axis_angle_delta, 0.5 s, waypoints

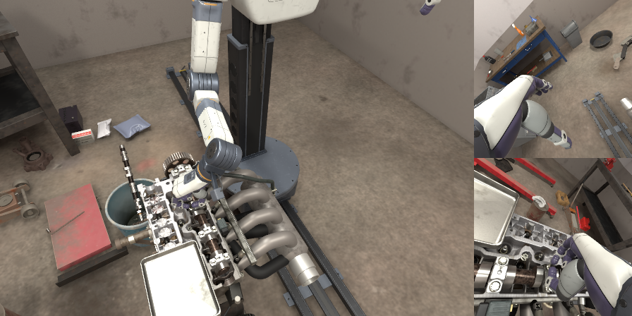R 427 -478 743, 1 0 -100, -38 -93 0, 0, tips 17 35 106, 19 55 108, 7 44 63, -11 43 57, -22 42 52. L 624 -12 1259, 0 0 -100, -100 0 0, 96, tips 15 12 123, 21 -106 124, 4 -106 125, -13 -107 122, -28 -104 102. Base. Camera 920 -563 1474, -61 29 -74, 44 90 -1

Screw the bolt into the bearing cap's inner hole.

right position: 0.2 0.3 -0.1; rotation: 0.01 0.02 -1.00 27.5; thumb: 0.1 0.7 -0.3; index: 0.1 -0.6 -0.4; middle: 0.0 0.0 0.0; ring: 0.0 0.0 0.0; little: 0.0 0.0 0.0
left position: 0.1 -0.1 -0.1
base: 0.0 0.0 0.0
